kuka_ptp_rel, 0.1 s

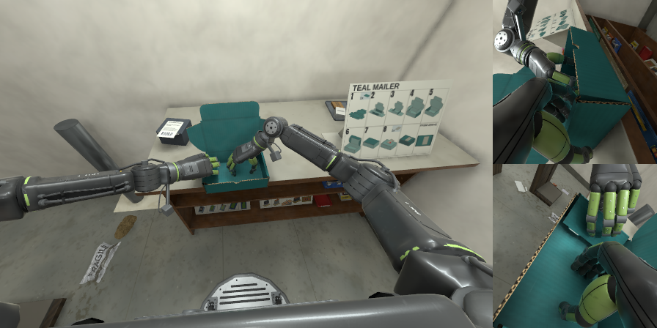R joints 62 22 -64 76 89 -71 -50, 507 -21 837, 0 1 -100, -4 100 1, 52, tips 16 16 123, 21 82 125, 4 82 125, -13 83 122, -28 85 109. L joints 83 55 -111 113 15 -10 20, 500 106 867, 65 -15 -74, -4 97 -24, 45, tips 13 -5 124, 28 -66 125, 4 -64 123, -13 -68 122, -18 -35 87. Torso joints 384. Base. Head -4 49. Camera 99 -4 1350, 66 -5 -75, -7 -100 0

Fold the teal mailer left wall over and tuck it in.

R: GRIP(55.3)
L: PTP_REL {A1 1.05, A2 -0.42, A3 -1.06, A4 0.11, A5 0.46, A6 -0.66, A7 -0.30}
L: GRIP(43.9)
